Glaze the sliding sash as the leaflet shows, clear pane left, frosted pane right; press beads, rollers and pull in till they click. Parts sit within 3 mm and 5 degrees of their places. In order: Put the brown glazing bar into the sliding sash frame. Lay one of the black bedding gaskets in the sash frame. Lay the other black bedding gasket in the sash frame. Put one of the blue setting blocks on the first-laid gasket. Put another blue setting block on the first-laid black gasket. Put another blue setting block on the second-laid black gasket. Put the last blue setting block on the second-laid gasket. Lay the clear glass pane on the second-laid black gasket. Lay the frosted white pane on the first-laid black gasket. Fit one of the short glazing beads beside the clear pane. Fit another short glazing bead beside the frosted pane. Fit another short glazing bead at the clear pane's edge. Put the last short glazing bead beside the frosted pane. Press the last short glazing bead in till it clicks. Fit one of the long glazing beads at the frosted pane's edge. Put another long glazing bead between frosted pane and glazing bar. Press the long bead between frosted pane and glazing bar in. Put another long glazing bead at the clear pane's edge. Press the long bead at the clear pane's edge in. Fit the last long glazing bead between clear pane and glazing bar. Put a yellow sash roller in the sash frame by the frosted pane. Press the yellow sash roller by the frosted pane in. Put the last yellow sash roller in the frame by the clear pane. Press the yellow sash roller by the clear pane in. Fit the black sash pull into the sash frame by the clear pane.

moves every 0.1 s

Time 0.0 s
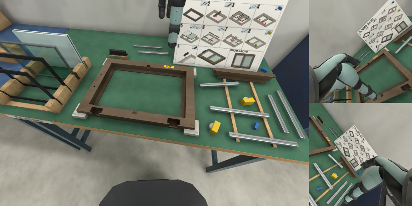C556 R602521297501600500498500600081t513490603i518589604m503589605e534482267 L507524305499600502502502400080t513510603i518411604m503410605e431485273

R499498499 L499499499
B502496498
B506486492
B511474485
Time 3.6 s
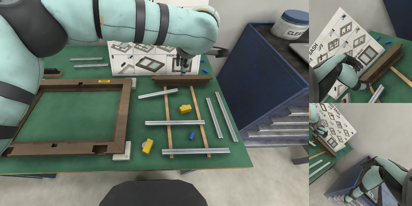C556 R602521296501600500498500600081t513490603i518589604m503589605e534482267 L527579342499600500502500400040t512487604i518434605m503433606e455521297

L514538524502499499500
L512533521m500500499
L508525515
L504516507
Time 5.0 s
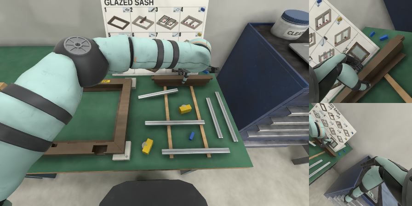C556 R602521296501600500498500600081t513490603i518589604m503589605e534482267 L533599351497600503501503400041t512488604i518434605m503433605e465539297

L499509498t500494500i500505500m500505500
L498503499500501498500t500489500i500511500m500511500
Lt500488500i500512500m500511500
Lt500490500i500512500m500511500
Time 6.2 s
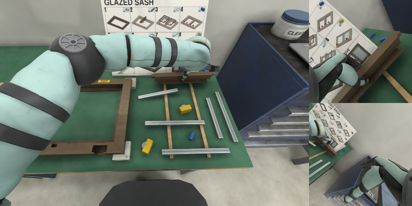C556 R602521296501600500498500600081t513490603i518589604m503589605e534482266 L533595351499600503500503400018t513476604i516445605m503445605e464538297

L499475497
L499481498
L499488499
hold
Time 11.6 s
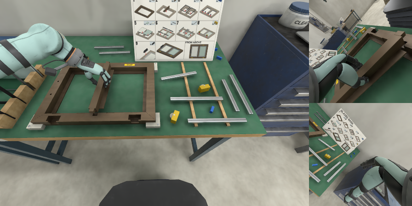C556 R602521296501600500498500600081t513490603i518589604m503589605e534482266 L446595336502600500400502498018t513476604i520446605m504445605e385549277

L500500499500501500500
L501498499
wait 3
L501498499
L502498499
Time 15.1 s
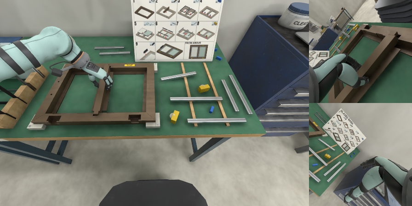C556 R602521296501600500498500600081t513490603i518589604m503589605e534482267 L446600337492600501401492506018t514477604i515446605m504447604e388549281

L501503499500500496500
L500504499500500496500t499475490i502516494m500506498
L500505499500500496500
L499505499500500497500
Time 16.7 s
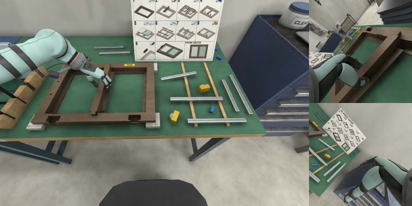C556 R602521296501600500498500600081t513490603i518589604m503589605e534482267 L445599337502600501400502507018t514477604i519446605m504447605e387551278

hold
L501497498
Lm500508496
hold
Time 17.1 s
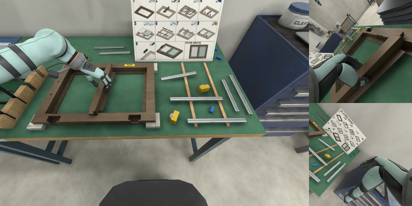C556 R602521296501600500498500600081t513490603i518589604m503589605e534482267 L445599337502600501400502507018t513477604i519447605m503446605e386551278

L501498499500499502500
L502498499500498505500
L502498499500497506500
L502498499500497506500t504475491
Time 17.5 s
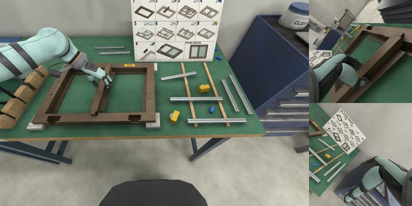C556 R602521296501600500498500600081t513490603i518589604m503589605e534482267 L446599337495600501400495503018t513477604i519447605m503446604e387550279

L501500499
L501500499
L502499499
L503499499
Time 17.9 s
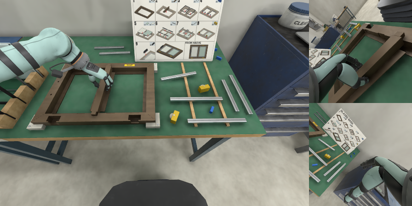C556 R602521296501600500498500600081t513490603i518589604m503589605e534482267 L446600337493600501400493502018t513477604i519447605m503446604e388549280

L502500499501500498500
L501501499501500496500
L500501499500500496500
L499501499500500496500
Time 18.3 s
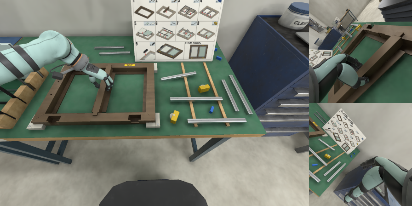C556 R602521296501600500498500600081t513490603i518589604m503589605e534482267 L447601337498600501400498503018t513477604i519447605m503446604e387551279

L499500499500500497500
L498500499500500498500t505475490
L499502499500500498500
L499503499500500498500
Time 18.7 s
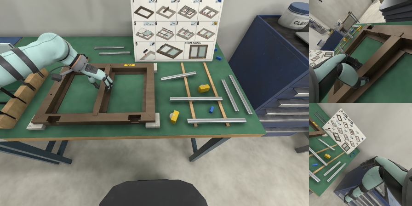C556 R602521296501600500498500600081t513490603i518589604m503589605e534482267 L446602337502600501400502503018t514477604i519447605m503446604e386552278

hold
hold
L500498499
L500494499
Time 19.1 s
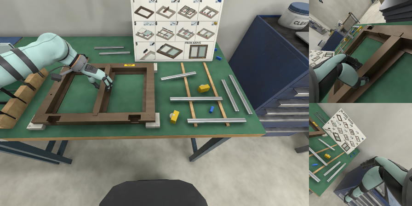C556 R602521296501600500498500600081t513490603i518589604m503589605e534482267 L446601337503600501400503503018t514477604i520446605m503446604e386553278

L500490499
L500488499
hold
hold
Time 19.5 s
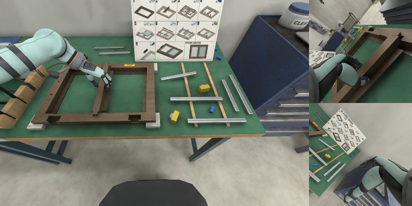C556 R602521296501600500498500600081t513490603i518589604m503589605e534482267 L446599337503600501400503503018t515477604i520446605m503447604e386551278

L501498499
hold
hold
L501498498499501503500
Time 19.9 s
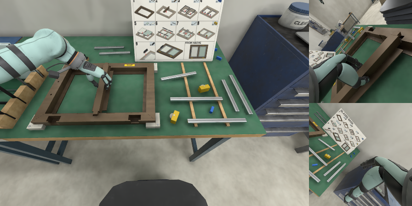C556 R602521296501600500498500600081t513490603i518589604m503589605e534482267 L446599337502600501400502503018t516477604i520446605m503447604e386551278

L502500498498502505500
L501501499497502506500
L500500499498501507500e508494509
L500501498499501504500
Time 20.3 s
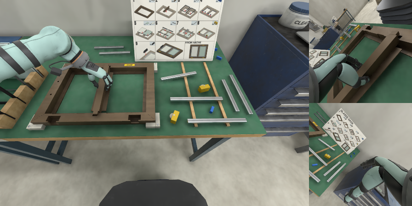C556 R602521296501600500498500600081t513490603i518589604m503589605e534482266 L446599337493600498400493505018t516477604i519446605m503447604e388549280

L501501498t501475491i497518493
L502501498
L503500498
L503501499500500498500
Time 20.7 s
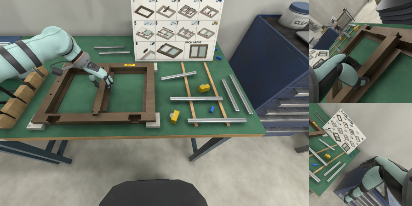C556 R602521296501600500498500600081t513490603i518589604m503589605e534482267 L446600337494600497400494506018t514477604i516447605m503447604e389549281

L502502499500500496500
L501503499500500496500
L500504499500500496500
L499504499500500497500
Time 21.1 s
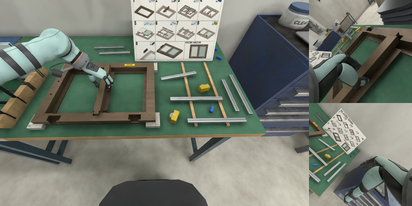C556 R602521296501600500498500600081t513490603i518589604m503589605e534482267 L447600337499600497400499506018t514478604i516447605m503448603e388551281

L498505500500500497500t502474490m501506498
L498506500
L499508499500500498500
hold
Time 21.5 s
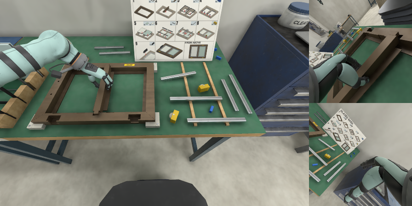C556 R602521296501600500498500600081t513490603i518589604m503589605e534482268 L446600337503600498400503506017t514478604i516447605m504447604e387552281

hold
hold
L499504499
L499500499
L499496499
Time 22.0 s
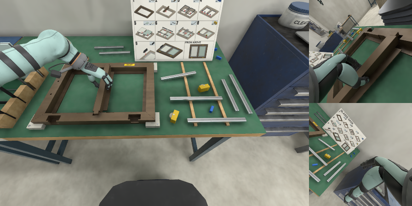C556 R602521297501600500498500600081t513490603i518589604m503589605e534482267 L446600337503600498400503506018t514477604i516447605m504447604e387552280

L499493499
L500493499
hold
hold
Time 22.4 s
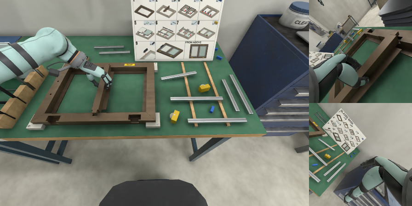C556 R602521296501600500498500600081t513490603i518589604m503589605e534482266 L446599337503600497400504506018t514477604i516447605m504447604e387551279

hold
L500499499501501504500
L499500499501502507500
L500499499501502508500
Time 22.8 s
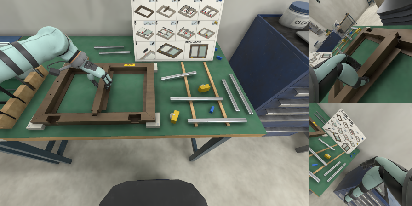C556 R602521296501600500498500600081t513490603i518589604m503589605e534482266 L446599337498600498400498507018t514477604i516447605m504447604e388550280

L500500499502501508500
L501500499
L501501499
L502501499500501500500
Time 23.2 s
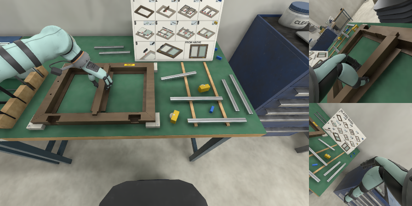C556 R602521296501600500498500600081t513490603i518589604m503589605e534482267 L445600337491600500401491508018t514477604i516447605m504447604e389549281

hold
L502499500500500498500
L501500500500500496500
L501501499500500496500
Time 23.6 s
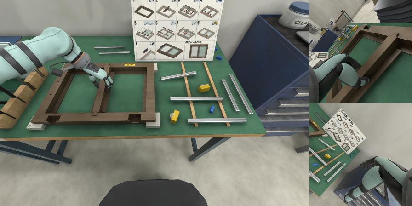C556 R602521296501600500498500600081t513490603i518589604m503589605e534482267 L446601337494600500401494509018t515478604i516447605m504447604e389550281

L500502499500500496500
L499502499500500496500
L499502499
L500504500500500498500
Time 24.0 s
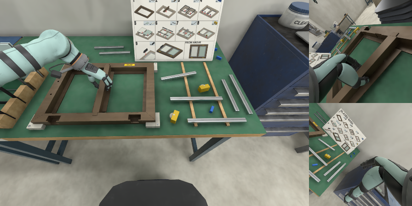C556 R602521296501600500498500600081t513490603i518589604m503589605e534482267 L446601337499600500400499509018t515477604i516447605m504447604e388552280

L500506500500500498500
L500506499
hold
hold
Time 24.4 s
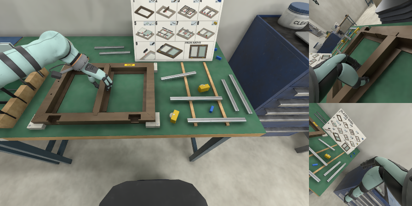C556 R602521296501600500498500600081t513490603i518589604m503589605e534482268 L446601337501600500400501509017t515478604i516447605m504448604e388553281

L500501499
L500497499
L500493499
L501490499e500494500
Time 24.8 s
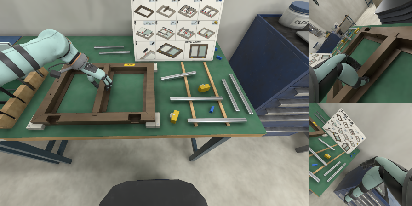C556 R602521296501600500498500600081t513490603i518589604m503589605e534482266 L446600336501600500400501509018t515477604i516446605m504447604e387552279

Le501494501
L501495498
hold
hold
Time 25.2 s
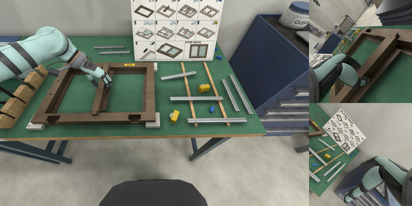C556 R602521296501600500498500600081t513490603i518589604m503589605e534482266 L446599336501600500400501509018t515477604i516446605m504447604e387550279

L500499499499500502500
L500499499499500505500
L500499500499501506500
L500500500498501506500
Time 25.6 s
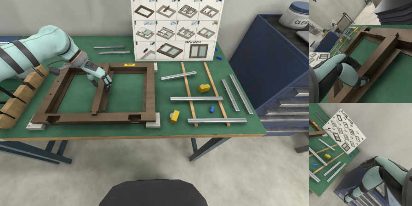C556 R602521296501600500498500600081t513490603i518589604m503589605e534482266 L445599337495600498401495510018t515477604i516446605m504447604e389549281

L501501499
L502501499
L503500499
L503499499t500475490i501517493
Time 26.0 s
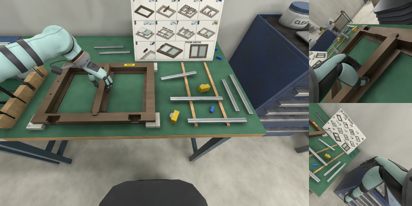C556 R602521296501600500498500600081t513490603i518589604m503589605e534482266 L446600337492600497401493510018t515477604i516447605m504447604e390549282

L502499499500500498500
L501500499500500497500
L500501499501500496500
L500501499501500495500
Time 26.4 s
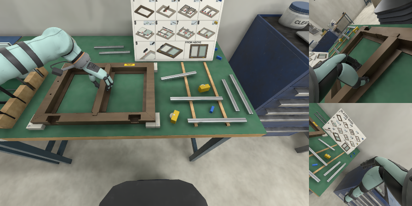C556 R602521296501600500498500600081t513490603i518589604m503589605e534482266 L446601337496600497401497510018t514477604i517446605m504447604e389551281

L499501499500500496500
L497501499
L498503498500500498500
L500505498500500498500
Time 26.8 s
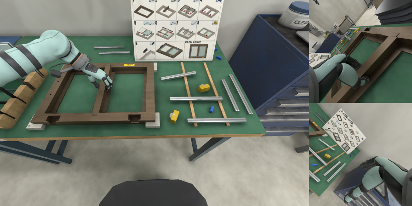C556 R602521296501600500498500600081t513490603i518589604m503589605e534482267 L446601337501600498400502510018t514477604i517446605m504446604e388552280

hold
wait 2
Lt502476491m500508497
hold
L499500498
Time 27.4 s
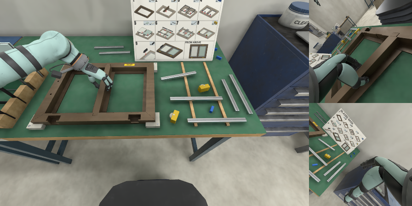C556 R602521296501600500498500600081t513490603i518589604m503589605e534482267 L446602337502600498400503510018t514477604i517446605m504447604e388553281

L499496498
L499493498
L500490498
L500490498
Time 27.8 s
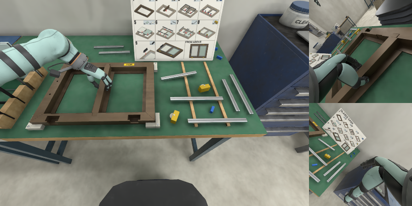C556 R602520296501600500498500600081t513490603i518589604m503589605e534481266 L446600336502600497401502510018t514477604i517446605m503446604e388552279

hold
hold
hold
L500492499499500502500
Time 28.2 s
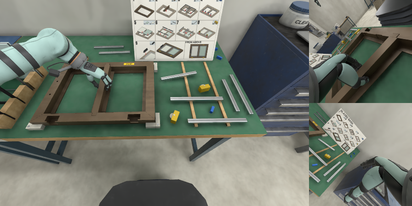C556 R602520296501600500498500600081t513490603i518589604m503589605e534481266 L446600336502600497401502510018t515477604i517446605m503446604e388551279

L500490499497500504500
L500490499497499505500
L499491499498499505500
L499493499
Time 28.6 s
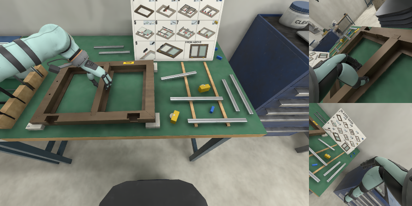C556 R602521296501600500498500600081t513490603i518589604m503589605e534481266 L446598336497600494400497509018t515477604i517445605m503446604e390549281

L499496499499500502500
L501496499
L502495499500500500500
L502495499501500498500
